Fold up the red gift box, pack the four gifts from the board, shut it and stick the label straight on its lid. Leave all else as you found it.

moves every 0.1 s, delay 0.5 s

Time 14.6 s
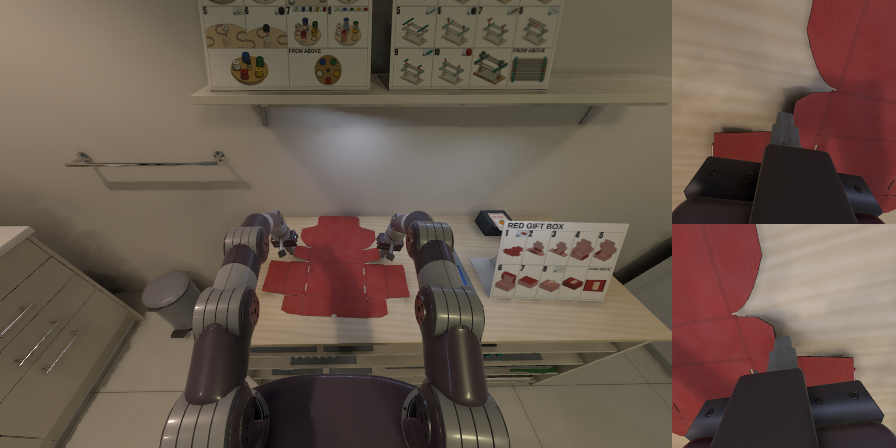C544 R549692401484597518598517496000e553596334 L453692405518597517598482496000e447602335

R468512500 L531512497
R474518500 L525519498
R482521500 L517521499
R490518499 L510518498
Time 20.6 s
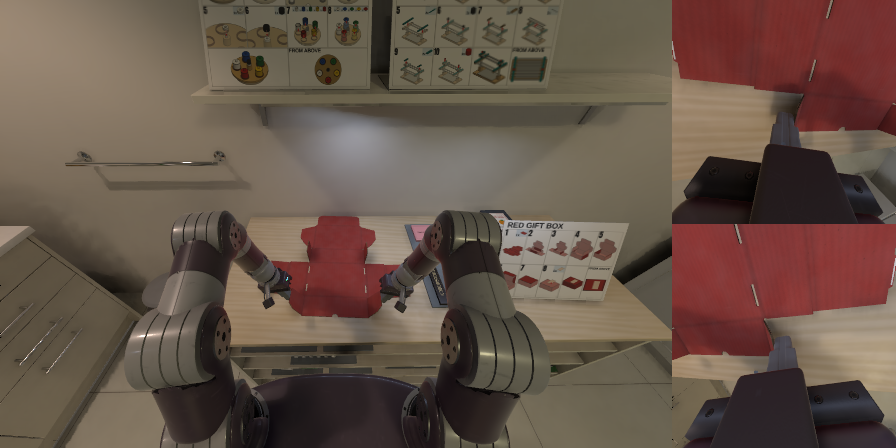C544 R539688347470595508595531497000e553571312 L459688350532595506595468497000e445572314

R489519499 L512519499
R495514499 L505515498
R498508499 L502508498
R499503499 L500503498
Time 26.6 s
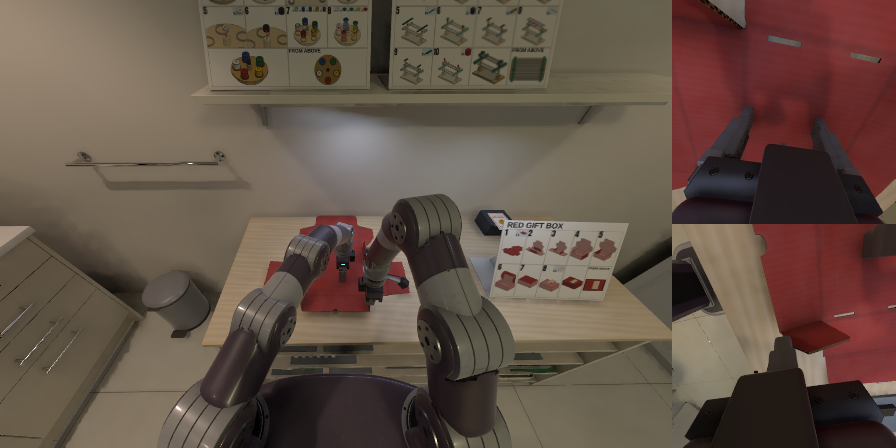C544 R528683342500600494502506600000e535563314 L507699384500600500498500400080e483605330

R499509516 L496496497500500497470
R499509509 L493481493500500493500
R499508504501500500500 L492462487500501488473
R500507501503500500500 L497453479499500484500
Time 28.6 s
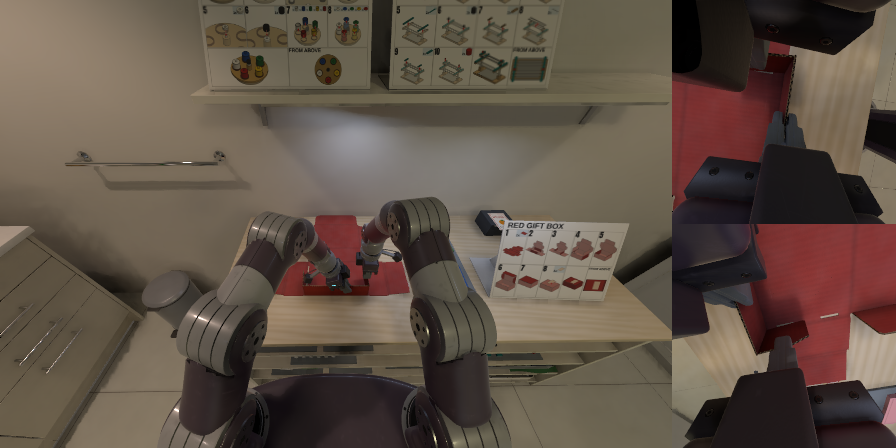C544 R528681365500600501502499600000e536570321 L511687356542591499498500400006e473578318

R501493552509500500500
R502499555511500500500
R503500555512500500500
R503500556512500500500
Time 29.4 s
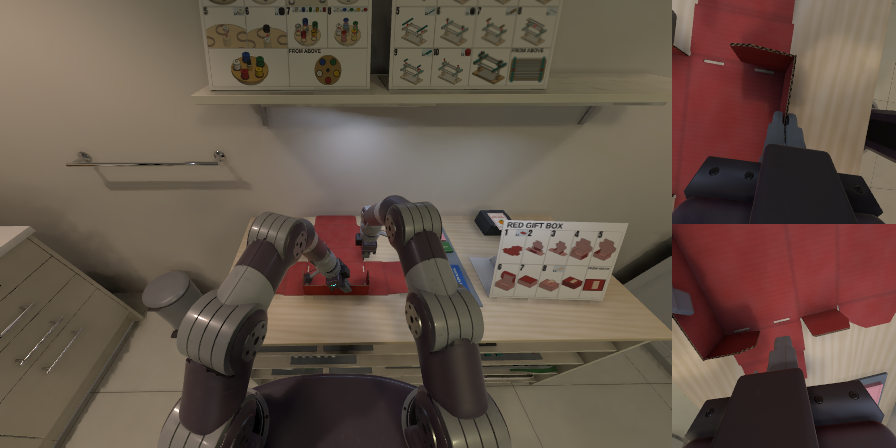C544 R529677390500599512502488599000e537579328 L511687357542591500498501400006e473578319

R501512512
hold
hold
hold
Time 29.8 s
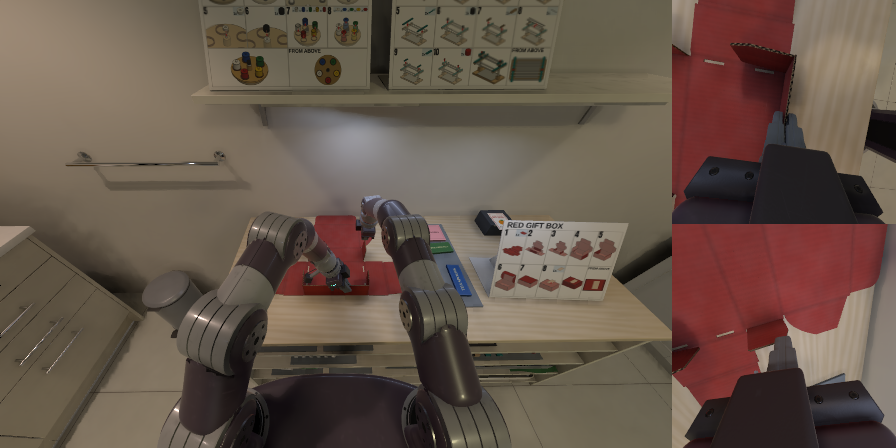C544 R531678413501596527502473596000e537594335 L511687357542591500498501400006e473578319

R499502501
R497509501499498500500
R495515500498497500500
R496512497499498500500
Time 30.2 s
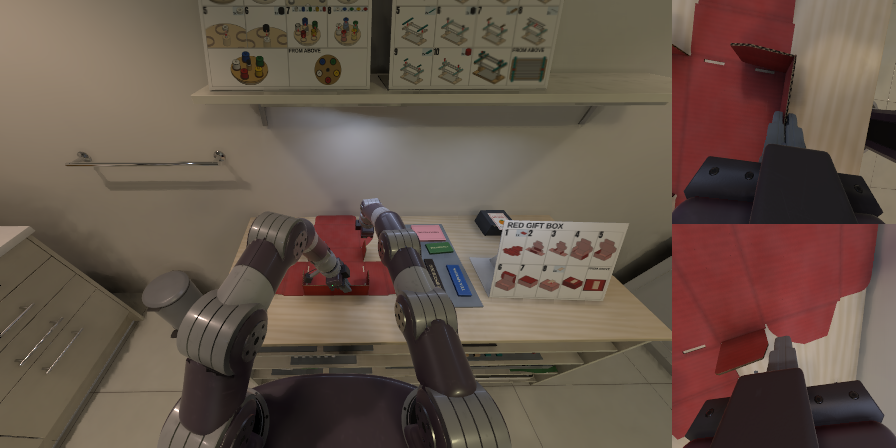C544 R531684419501595531502469595000e538606337 L511687356542591500498500400006e473578319

R498505493
R499494490499500500500
R499487488496500500500
R499484485494500500500
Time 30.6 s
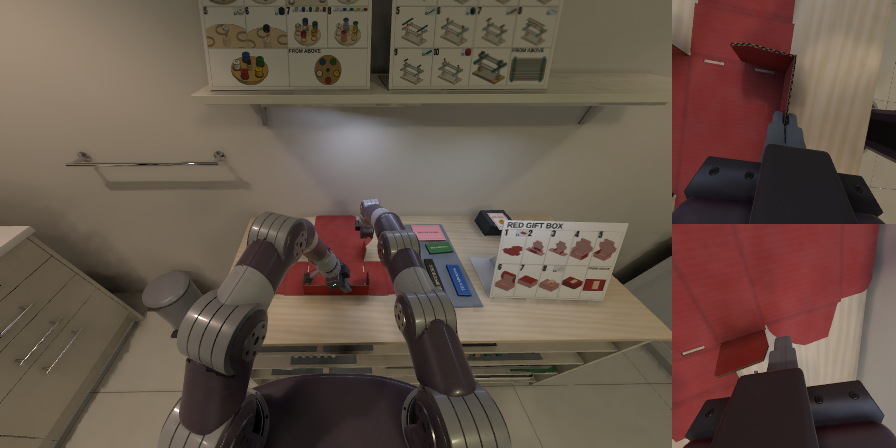C544 R531686420501595530501470595000e538608338 L511687357542591500498500400006e473578319

R499484481493500500500 L500509498
R499485476492500500500
R499487471492500500500
R499491468492500500500
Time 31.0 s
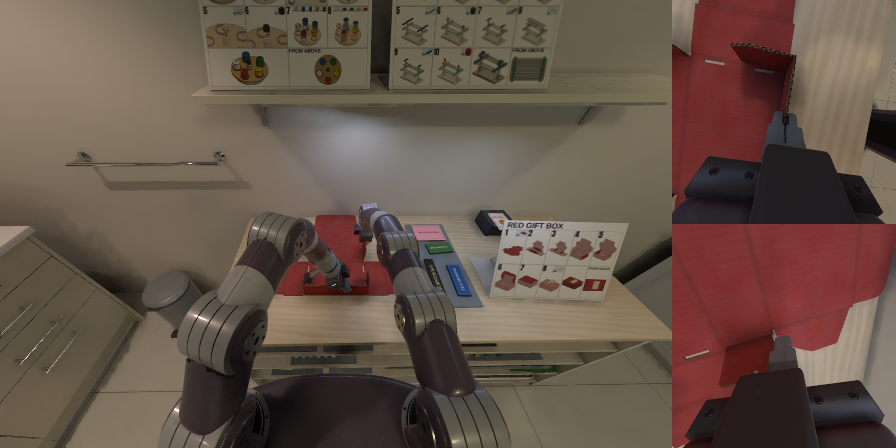C544 R530688417500596529499471596000e537607337 L511687357542591500498500400006e473578319

R499495468492500499500
R499501471493500499500
R499504474495500500534
R499506474494500500500
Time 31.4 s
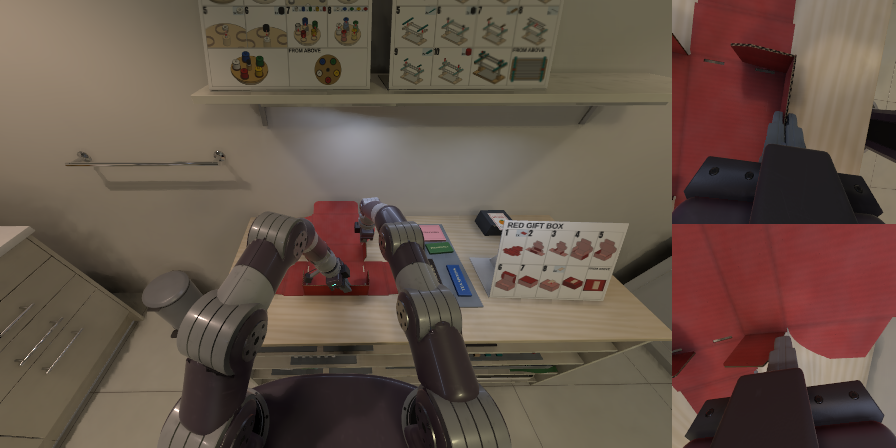C544 R529681410500598521499479598000e537597335 L511687356542591499498500400006e473578319

R500506472493500500540
R500503470494500500540
R501503470495500500500
R501506477496500500500
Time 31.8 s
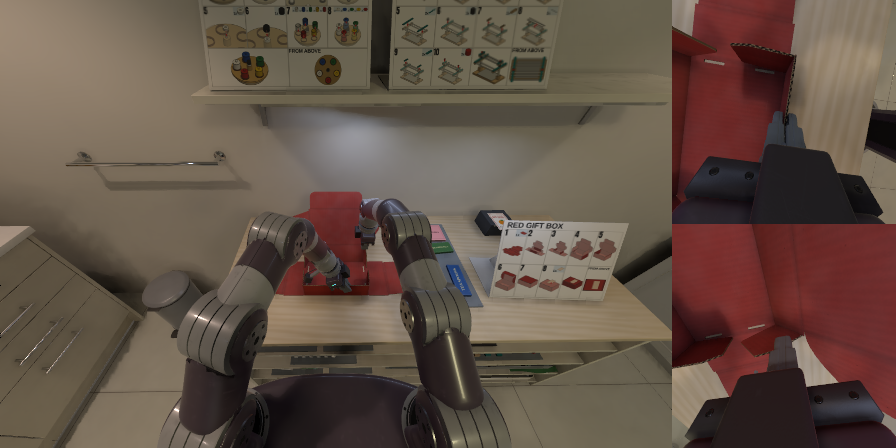C544 R529679397501599512499488599000e537587332 L511687357542591500498500400006e473578319

R500509486
R499509493
R498510493 L500509499499501499524
R497510494 L500506499
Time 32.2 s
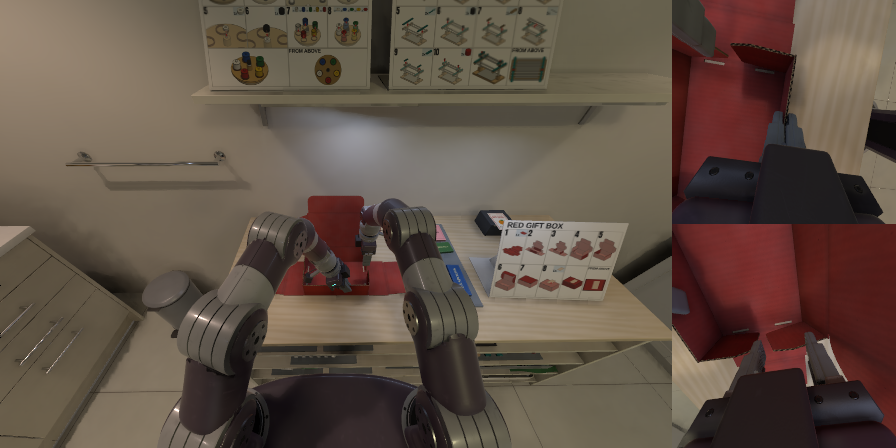C544 R529681387501600505499495600055e536581329 L511687357542591500498500400006e473578319

R497510494 L500504499
L500502499
L500497499
L500475500
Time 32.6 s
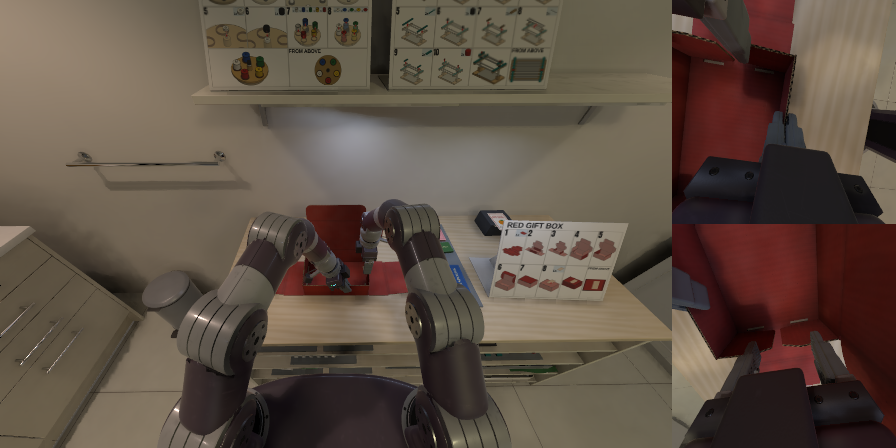C544 R529682380501600502498498600069e536579327 L511687357542591500498501400006e473578319

R499510495 L496459500500499500470
L477469504499494502500
L456488510498489504500
L446498514497487505500
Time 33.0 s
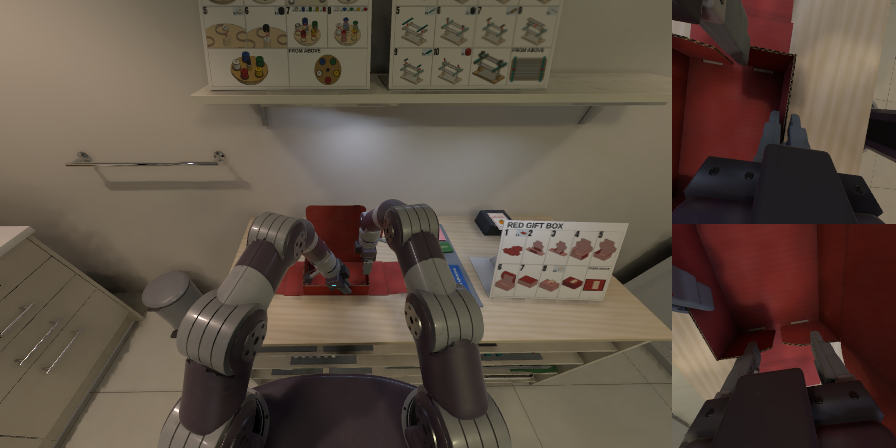C544 R528681379501600502498498600069e536579327 L511687356542591499497500400029e473578319

L445499514497487506500
L444499514498487506500
L444499514498487506500
L444500514497486506500
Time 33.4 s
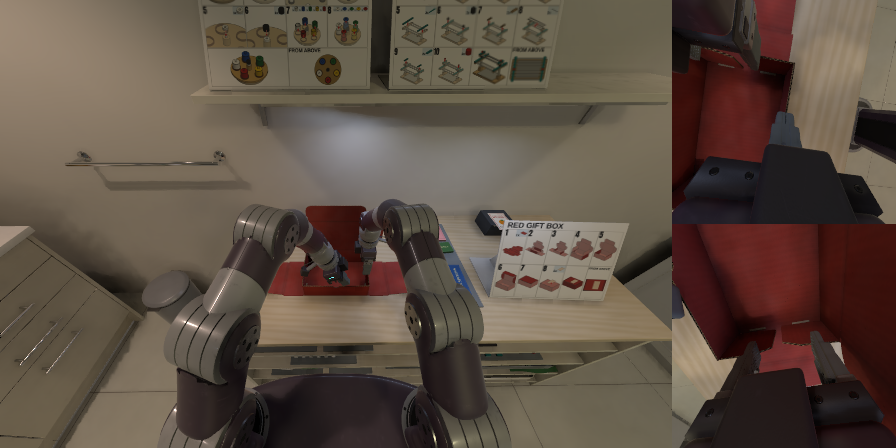C544 R528681379501600501498499600069e536579327 L507676357541591500501500400000e469569315

L444499514497486506500
L444500514498486506500
L445502515498486506500
L445504516498487506500
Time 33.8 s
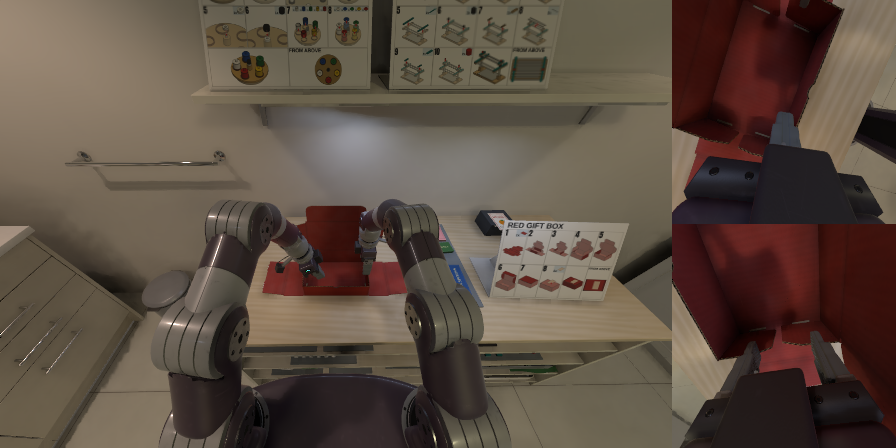C544 R528682379501600501498499600069e536579326 L483675363534594504521497402000e458567316

L446506517498487507500
L447509517498486507500
L450514517498486506500
L459527515498486506500
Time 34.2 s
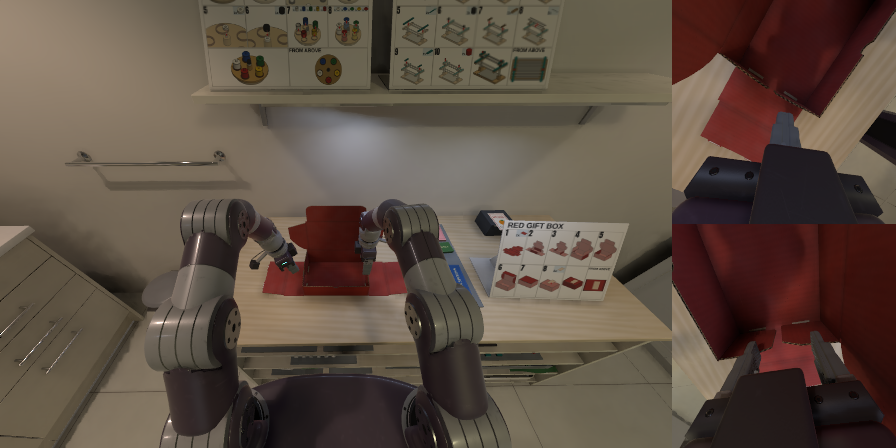C544 R528682379501600501498499600069e536579326 L460675369527596507540495409000e448568318

L470537512498483506500
L484526507497470503500
L495509503496456499500
L499500500496449498500
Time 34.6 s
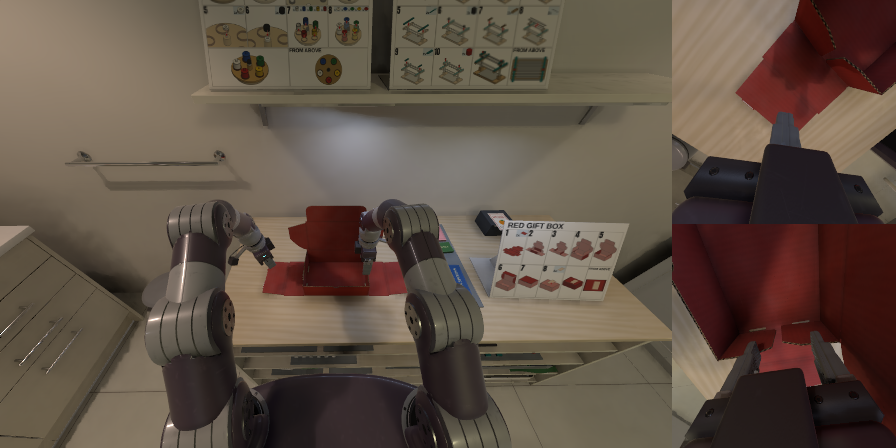C544 R528682379501600501498499600069e536579326 L437678377517598507558496418000e438574322

L500500499496452497500
L501500500498470498500
L501500500499489499500
hold
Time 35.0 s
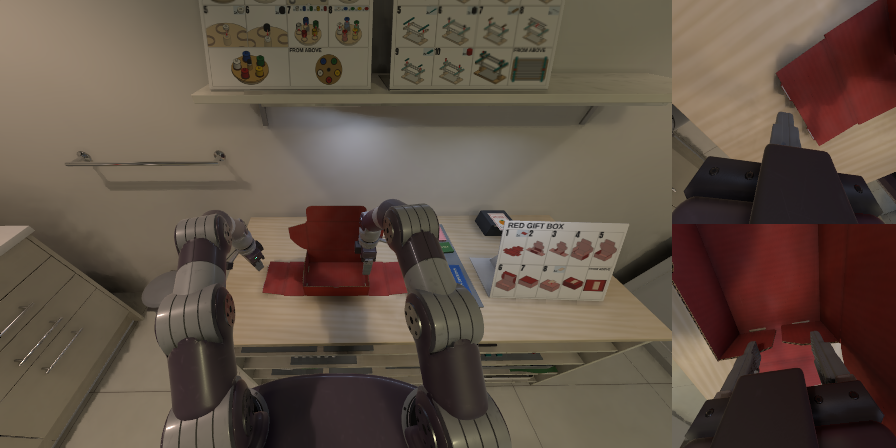C544 R528681379501600501498499600069e536578326 L424690381510599506580496440000e433587327

hold
L503512498503499498500
L505523496506498495500
L507517496505498494500
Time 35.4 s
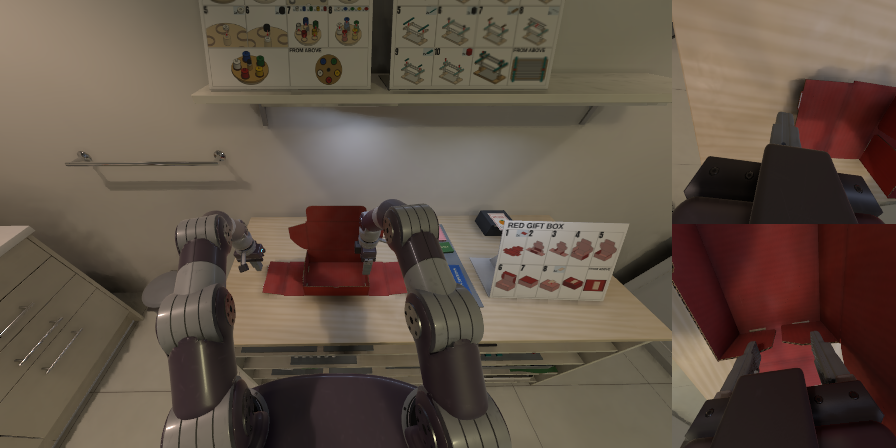C544 R528682379501600501498499600069e536579326 L423690382509599507600491500000e432587327

L509501498503499493500
L511489500502500490500
L512483500501500487500
L513482501501500485500
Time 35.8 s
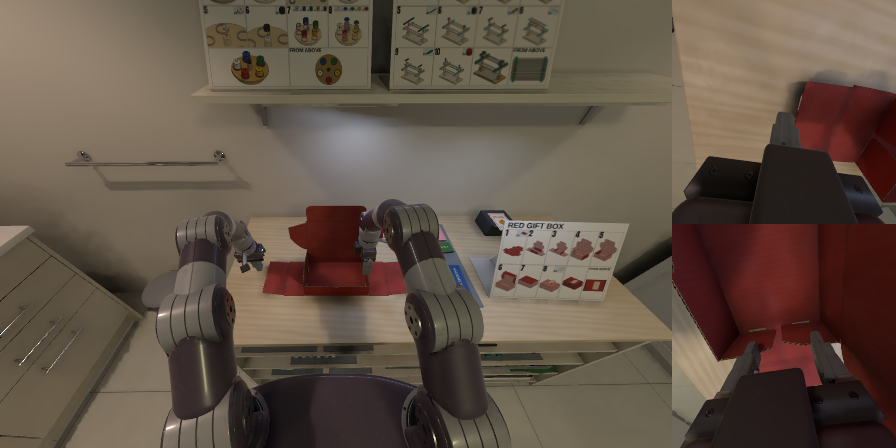C544 R528682379501600501498499600069e536579326 L423691382510599508599490501000e432588328

L516484501501500484500
L521485501501500485500
L526484501501500486500
L530478500500500491500
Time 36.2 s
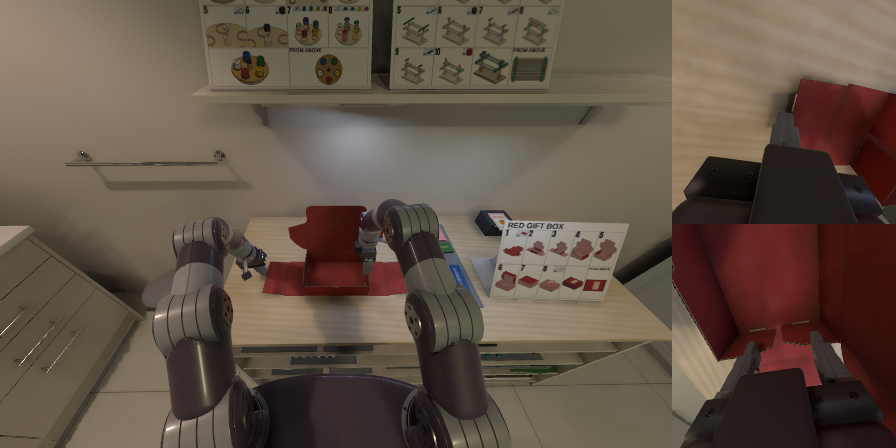C544 R528682379501600501499499600069e536579326 L427695381522597514597478503000e430589327

L532472500500501496530
L529474500
L525481500500500500540
L523490500500500500540
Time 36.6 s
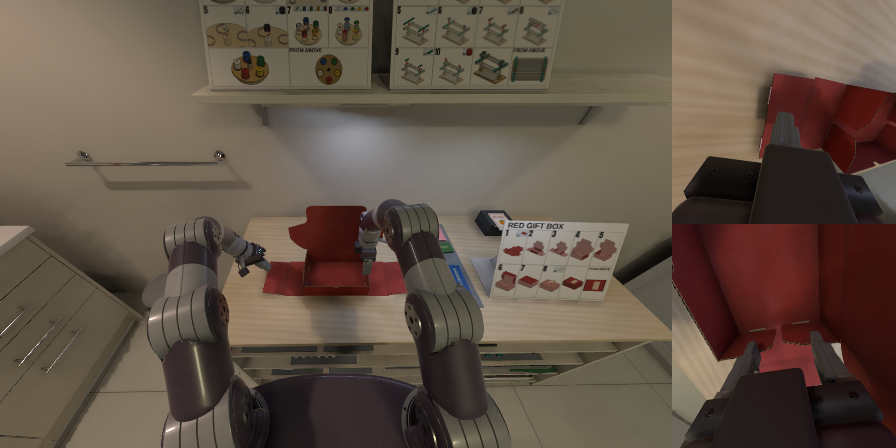C544 R528682379501600501499499600069e536579326 L433689381540591515591459503000e427588326

L524498501500500500528
L532505501
L540509501500500499489
L538510500
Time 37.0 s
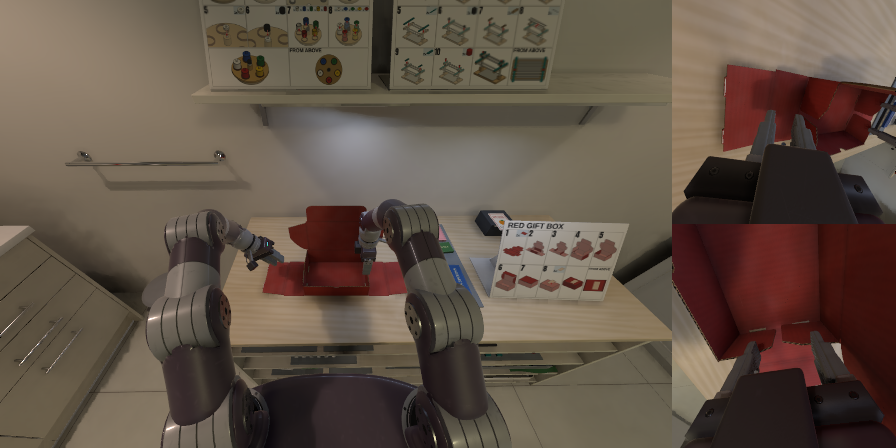C544 R528682379501600501499499600069e536579326 L446678382549586515587450502030e432581324

L531509500500500500479
L523508500500500502500
L517508500500500504495
L510509499500500509500
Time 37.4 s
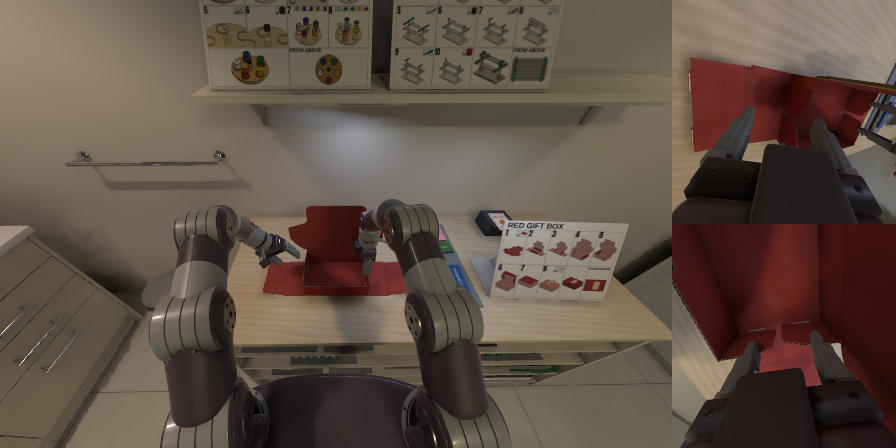C544 R528682379501600501499499600069e536579326 L457677382549586515587450503077e439579324

L503510499499500514494
L500511499499500517500
L499512500500500518492
L498511500500500518500
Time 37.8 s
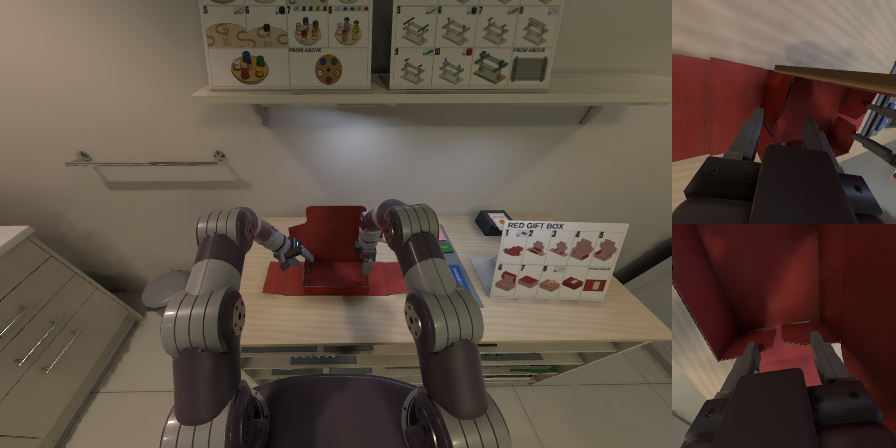C544 R528682379501600501499499600069e536579326 L471681382548586515587451503055e447581326

L496510499500500518492
L491507500503500516500
L488505500505500514500
L492502500504500509500
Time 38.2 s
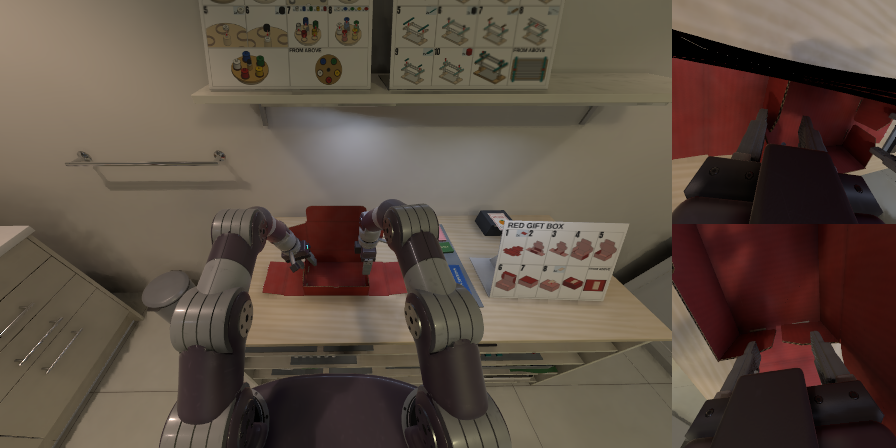C544 R528682379501600501499499600069e536579326 L473686382532594514595468503044e454581327

hold
hold
L500499500500500500479
hold
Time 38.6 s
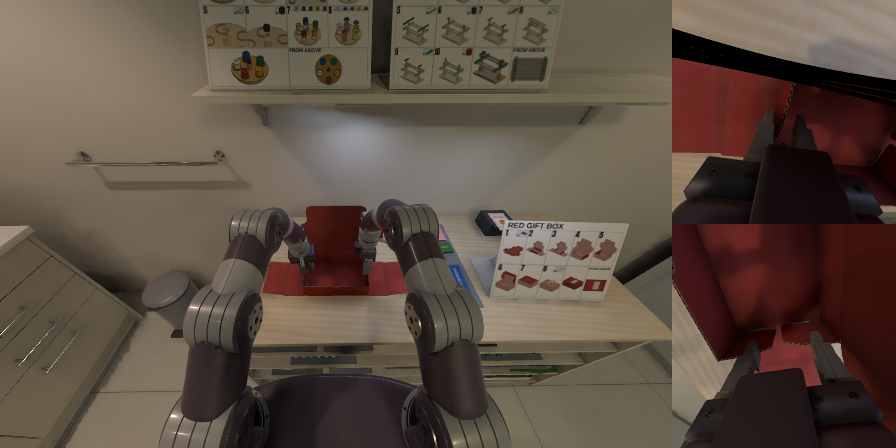C544 R528682379501600501499499600069e536579326 L471690382507599515600492503028e461582327

hold
hold
L499500499500499500510
hold
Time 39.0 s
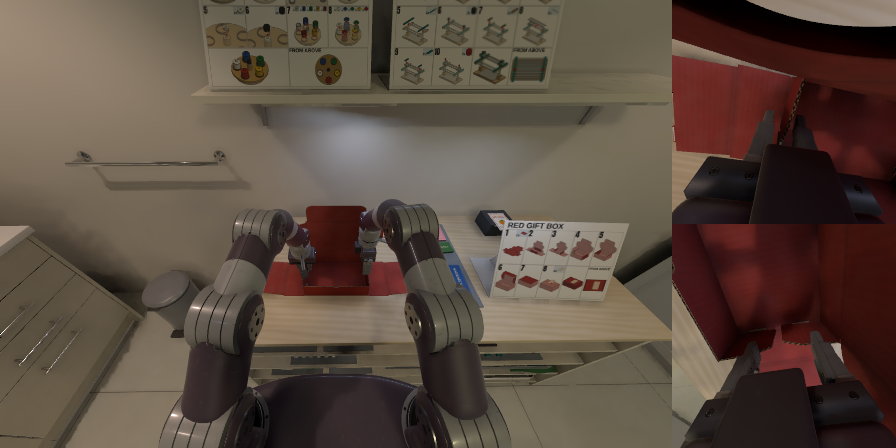C544 R528682379501600501499499600069e536579326 L469691382500598519600500503028e463581327

hold
hold
hold
L499501500503500500500
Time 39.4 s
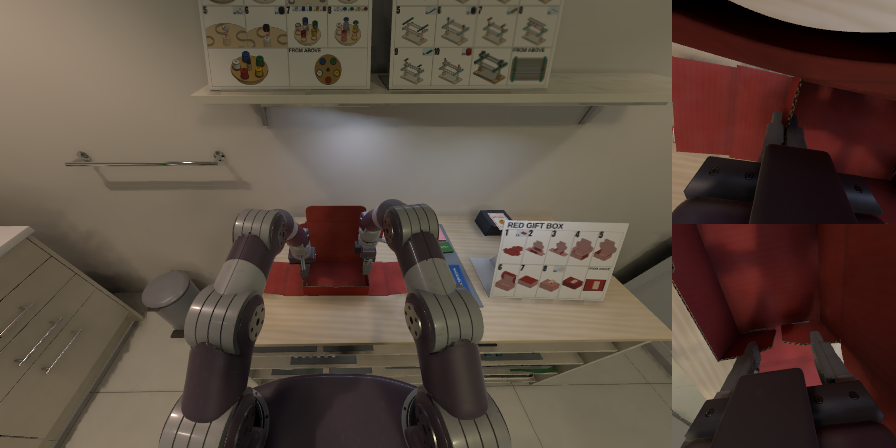C544 R528682379501600501499499600069e536579326 L469691382500598519600500502008e463581327

L498502500507500501500
L498503500511500501500
L499504499514500501500
L499505499514500503500
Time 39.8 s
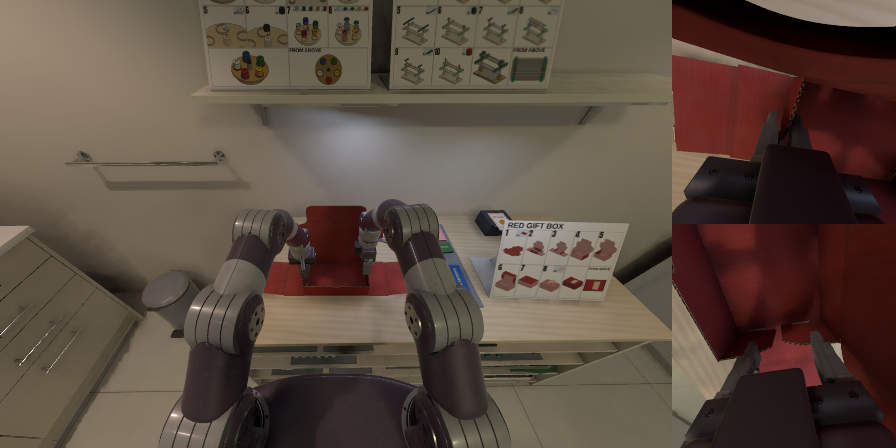C544 R528682379501600501499499600069e536579326 L469691382500598519600500503018e463581327

L500505499512500504493
Re500505503 L499506498509500505500e501521476
Re500505504 L498507498504500504500e502515489
L498509499501500503500
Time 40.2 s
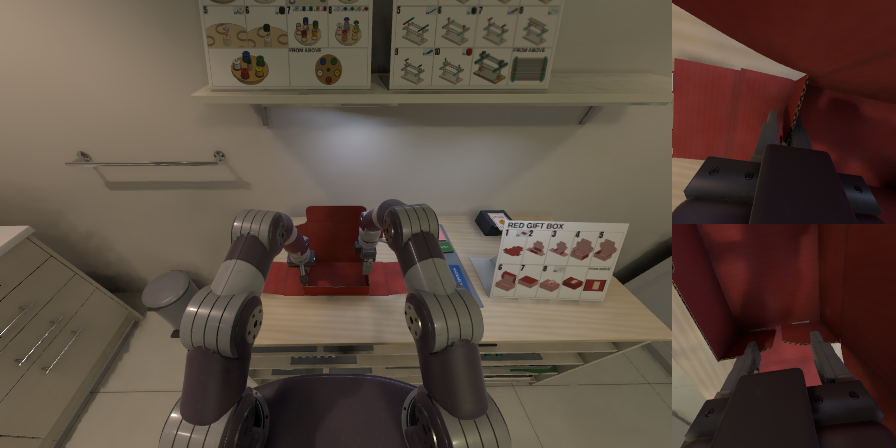C544 R528682379501600501499499600069e536579326 L468692382499596528600500503018e463581325

L498510499500500503500
L498511499
L498510499499499502500
L497512499499499502500
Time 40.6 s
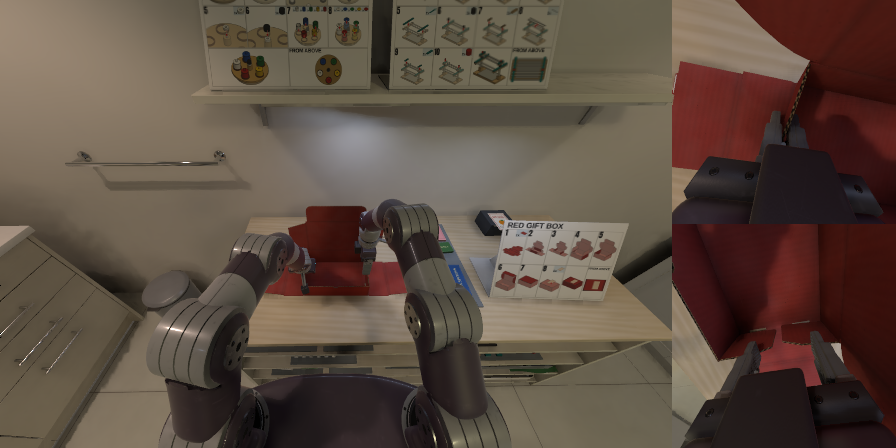C544 R528682379501600501499499600069e536579327 L467695382494589545600506503012e463588315

L497513499499499503500
L497514499
L497513499500499502507
L497513499
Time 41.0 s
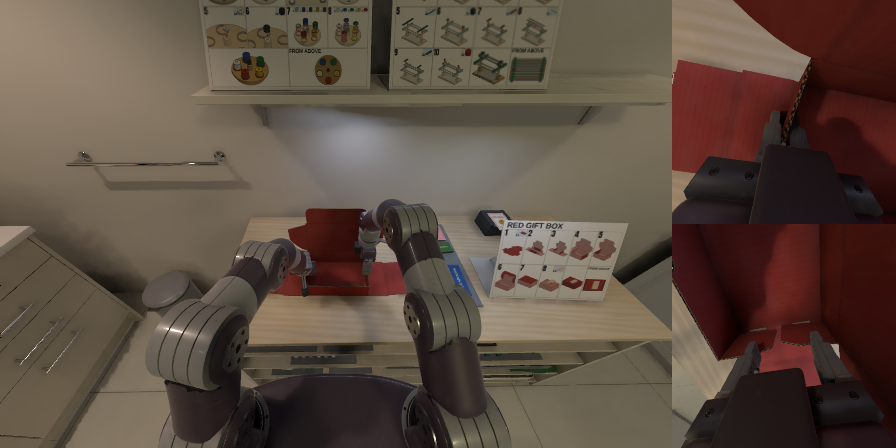C544 R528682379501600500499500600068e536579328 L467697383492588546600508502013e464591314

L500514499500500501500
L501514499500500500500
L501514499
L501514499501500500500
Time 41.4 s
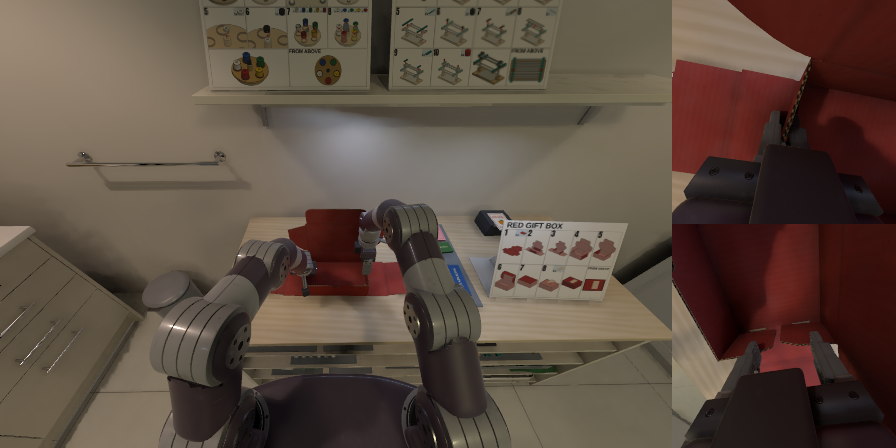C544 R528682379501600501499499600068e536579328 L467698383491589545600509502013e464592316

hold
hold
L501505499500500500507
L500494498
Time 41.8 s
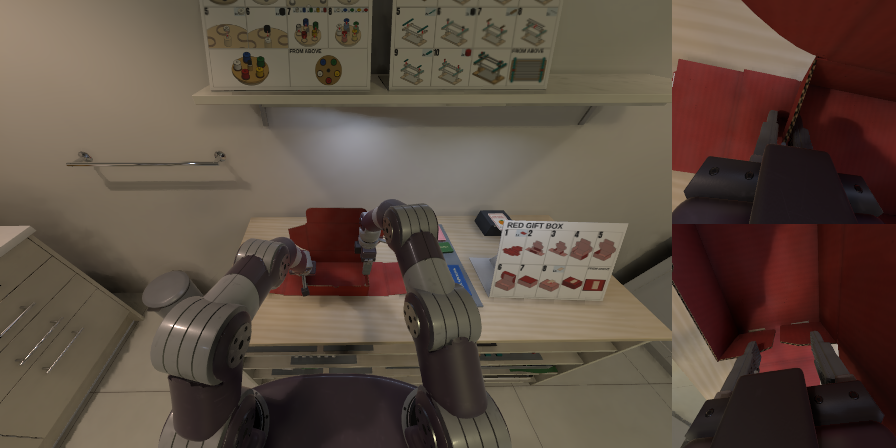C544 R528682380501600501499499600069e536579328 L467698383491589545600509502019e464592316

L501478499
L500462500
L499454494
L497454490499500500484
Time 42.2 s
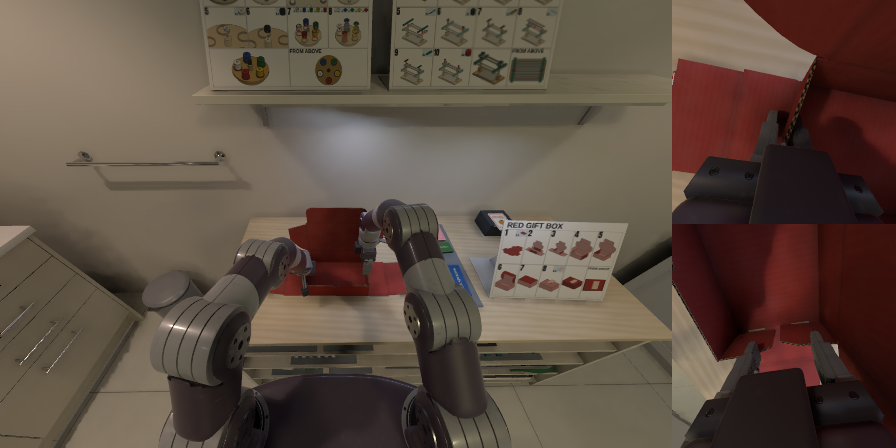C544 R528682379501600501499499600069e536579328 L467698383491589545600508503019e464592316

L488469491495500498500
L477486494492501496500
Re500506502 L471495495490501494500e478480521
L469499496490501494500
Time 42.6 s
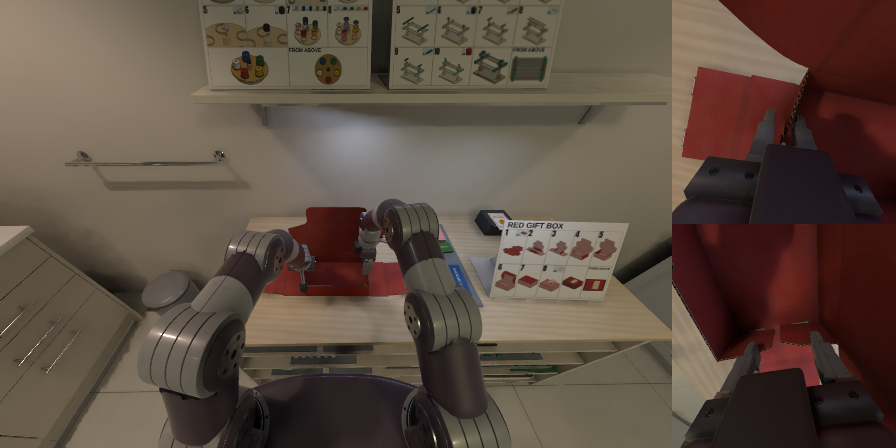C544 R528682379501600501499499600069e536578327 L466689381491589545600508502026e463584313

L470500497490501494500
L469502498490501494490
L462503501490501495500
L456507504490501497500
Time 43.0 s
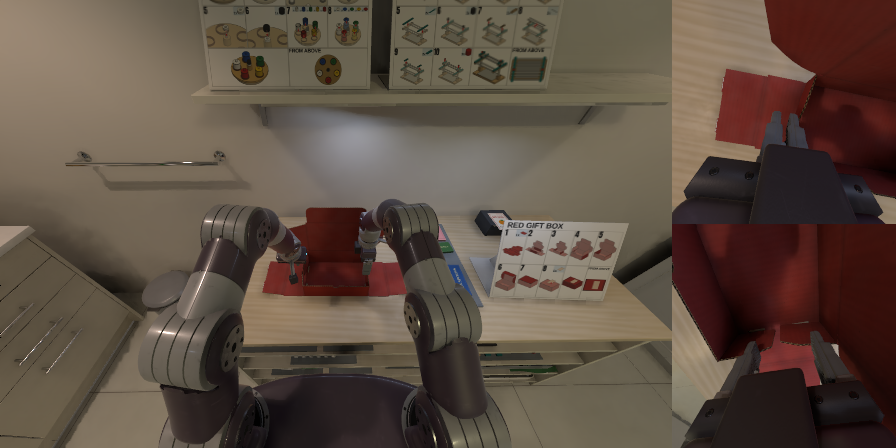C544 R528682379501600501499499600069e536579327 L460676378496592538600504501010e459568313

L455513507490501498500
L459521508491501498500
L471533508493501499500
L483536506496500501500
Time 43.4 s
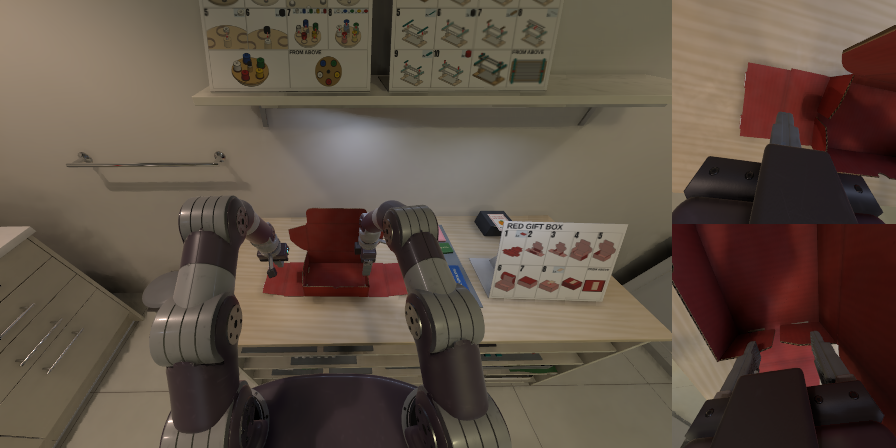C544 R528683379501600501499499600069e536579326 L446677377505597524600495500000e449567319

L494522503
L500507501500500501500
L501500500
hold
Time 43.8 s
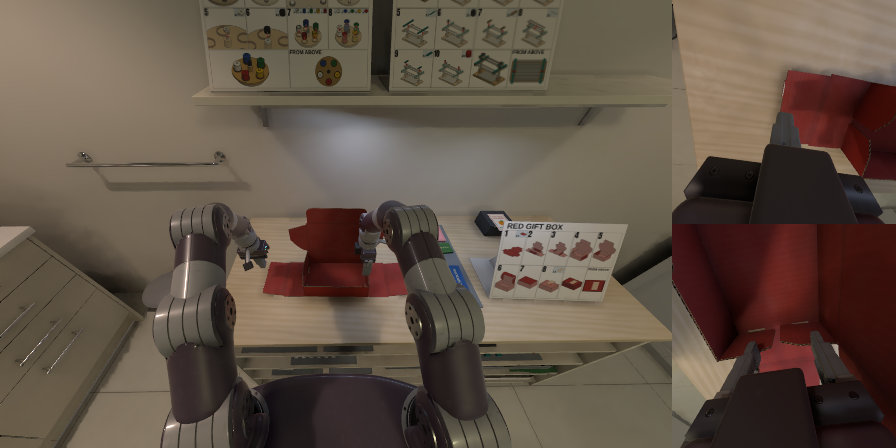C544 R528683379501600501499499600069e536579326 L427684380510599509600490499000e436578325

L502504500502500500500
L503517502504499497500
L505525503506499494500
L507516502507499493500
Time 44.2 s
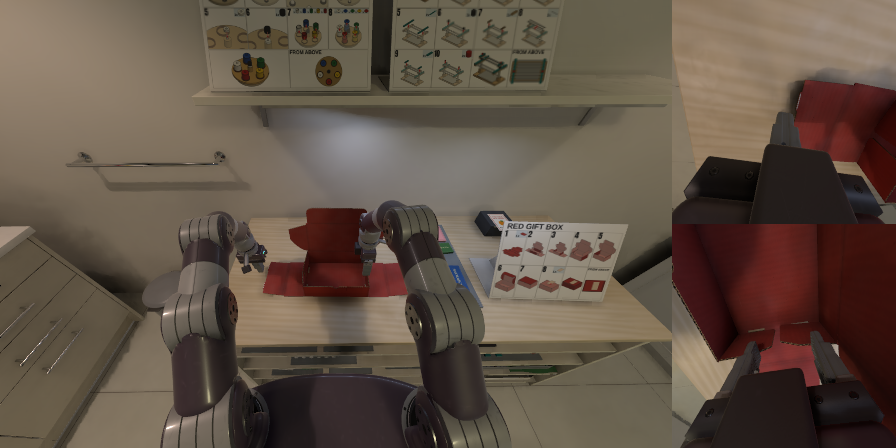C544 R528683379501600501499499600069e536579326 L424692382509599506600491499000e433588329

L508500500506499492500
L510485499504499490500
L512478499502500487500
L517478499500501485500
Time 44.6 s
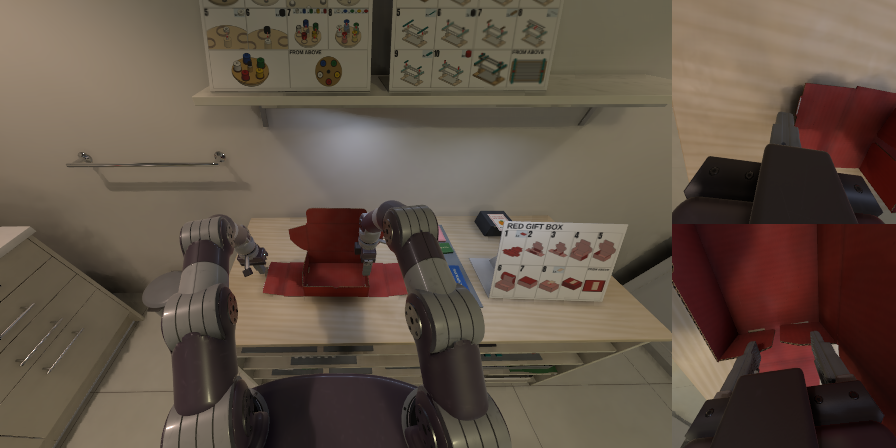C544 R528683379501600501499499600069e536579326 L425697382512599510599488500000e432590329

L522480499499501484500
L528484499499500484500
L526487500500500487500
L516493500500500492500
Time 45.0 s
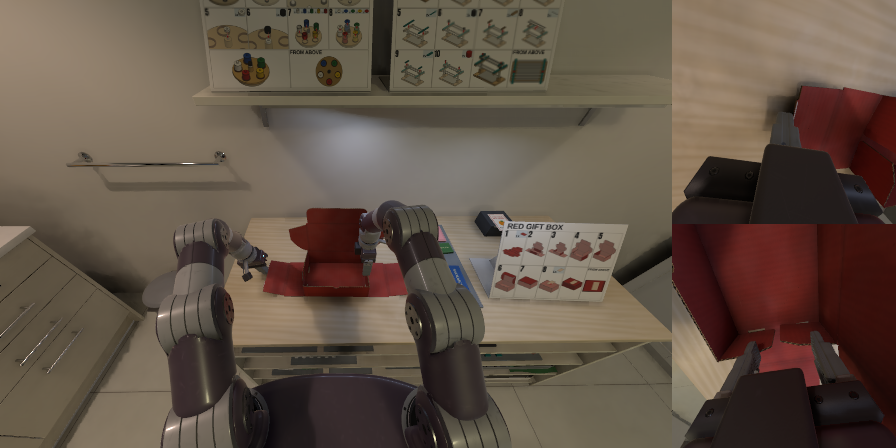C544 R528683379501600501499499600069e536579326 L428696383525595518597475500000e430591328

hold
hold
hold
L515486498
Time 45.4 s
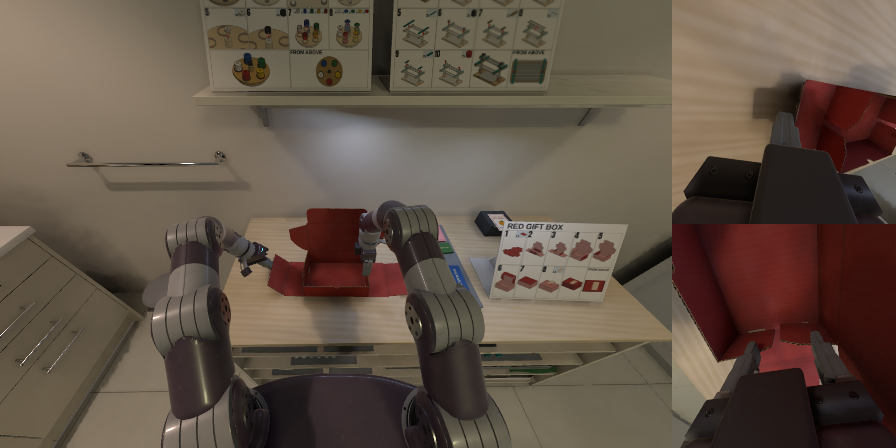C544 R528683379501600501499499600069e536579327 L437688383546587517589454500000e428588327

L528473497500500500530
L530473497
L526482497500501500540
L524491498500501500540
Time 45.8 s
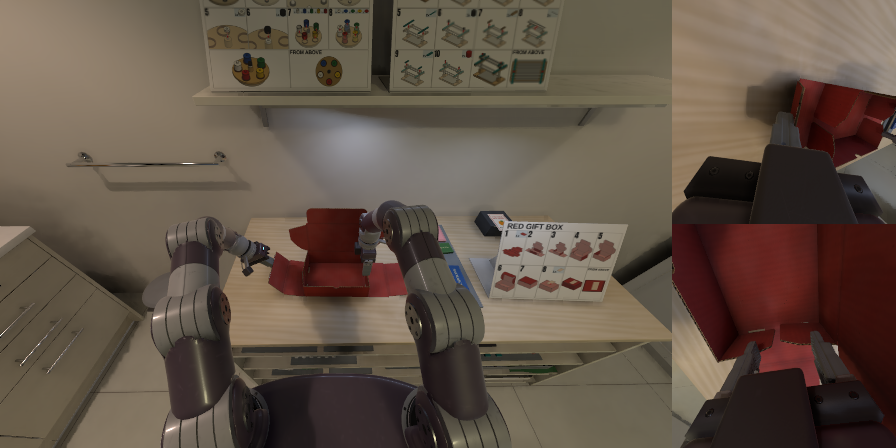C544 R528683379501600501499499600069e536579326 L439687383550585517586450500000e428589327

L525499499500500500522
L533506500
L540511500500501500489
L539512499
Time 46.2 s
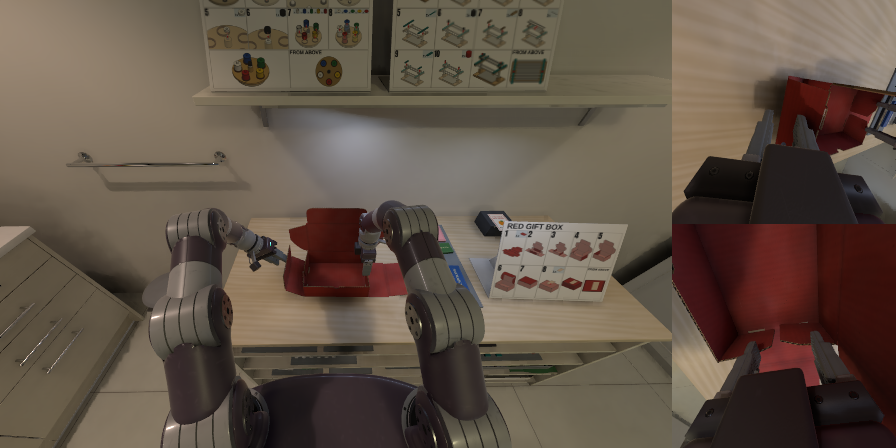C544 R528683379501600501498499600070e536579327 L449678382549585518587450500044e433581325

L532510499499500501489
L523509499500500502500
L517508498500501505495
L509509498500501510500
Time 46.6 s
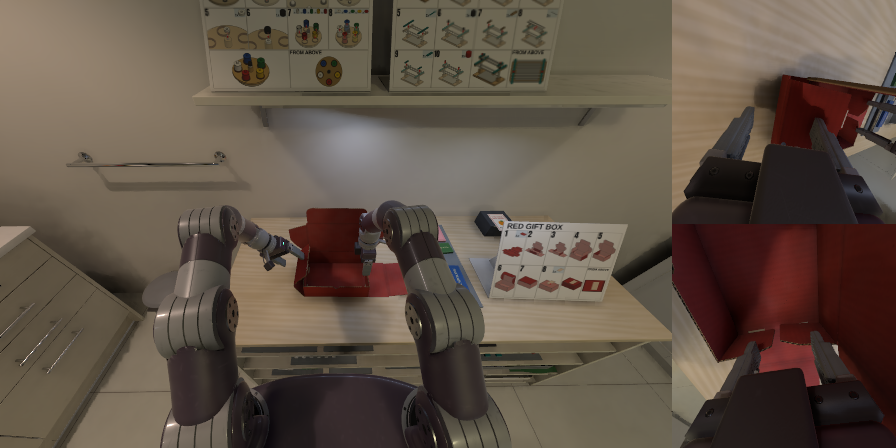C544 R528683379501600501498499600069e536579327 L461678382550585518586450499073e440578325

L503510499500500514493
L500512500500500517500
L501514500500500518492
L499514500500500518500
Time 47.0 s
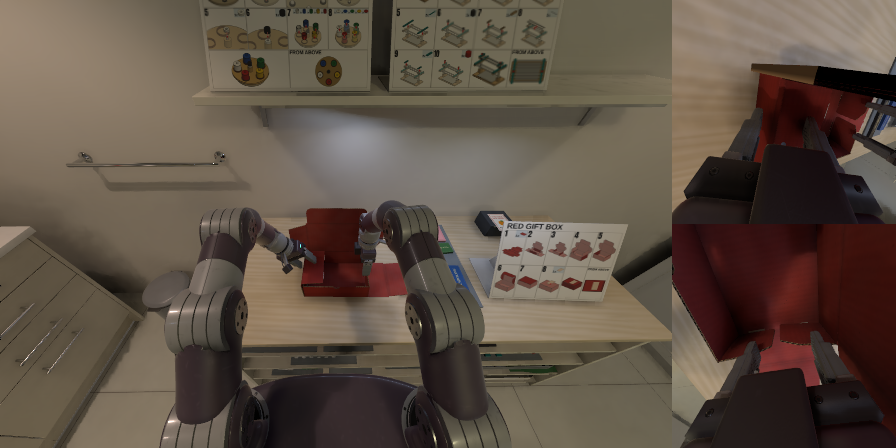C544 R528683379501600501498499600069e536579327 L473682382548586517587452499050e448580327

L497514500500500517491
L491510501503499515500
R500500501500500500500 L502496500500500495500
hold
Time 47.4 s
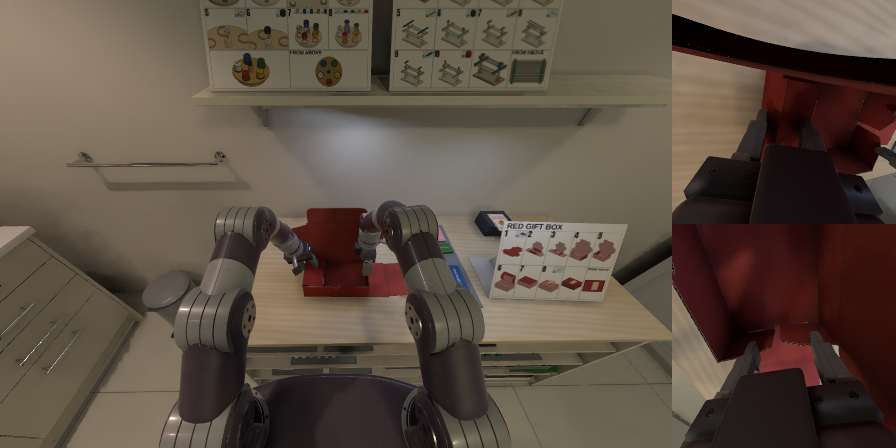C544 R528683379501600501499499600070e536579327 L474687382528594517596472499037e455579327

hold
hold
hold
R501503499 L498501500502500505500
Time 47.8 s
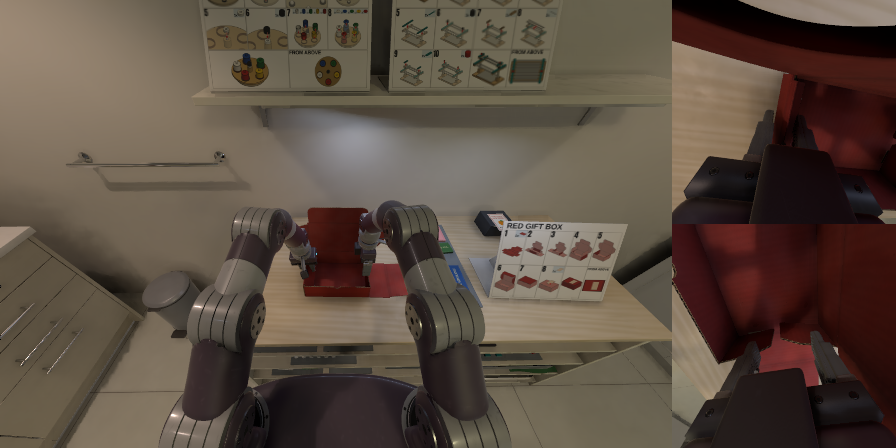C544 R528683379501600502499498600070e536579327 L472691382508598518600492499028e462581328

R502504499 L496503500503501510500
R503506499 L496504500504502511500
R503508499 L495506501504501510500
L497505501502501507500
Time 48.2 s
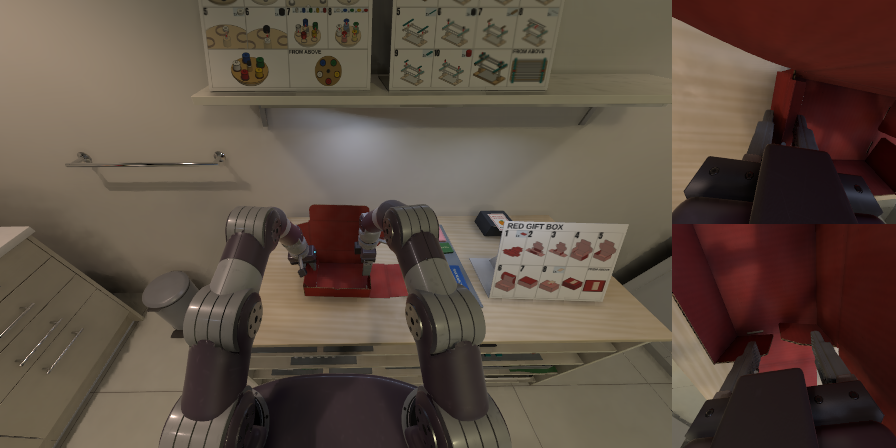C544 R528682378501600502499498600070e536579325 L474689381517597517599483499029e460580327

L498504500
hold
L498503500
L498503500500500501479
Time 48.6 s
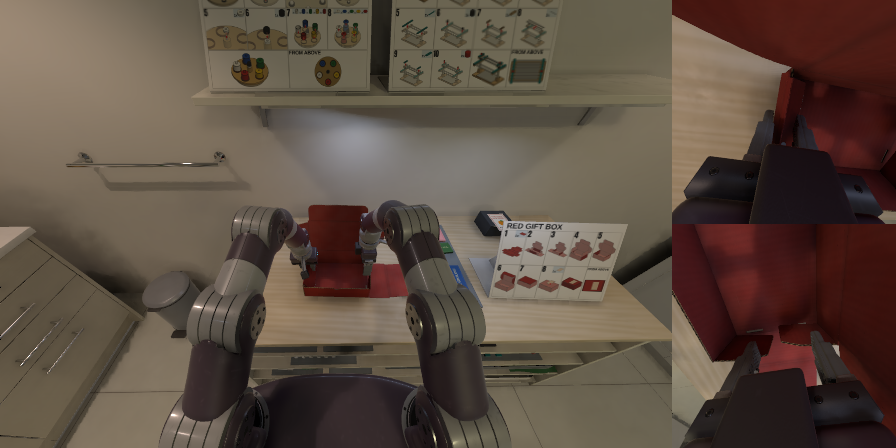C544 R529682379501600502499498600070e536579326 L473690382505598522600495497029e462580327

hold
hold
hold
L501501499500500501505
